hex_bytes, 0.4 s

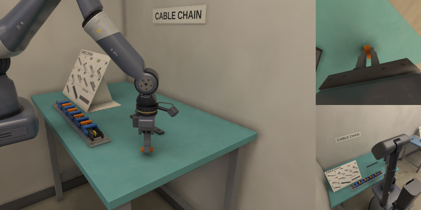R -32 383 667, 0 100 0, -2 0 -100, 15. Base. Camera 414, 0 33 94, 100 -1 0

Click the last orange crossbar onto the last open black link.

6EF7735C57E57E26FEFFF800800800
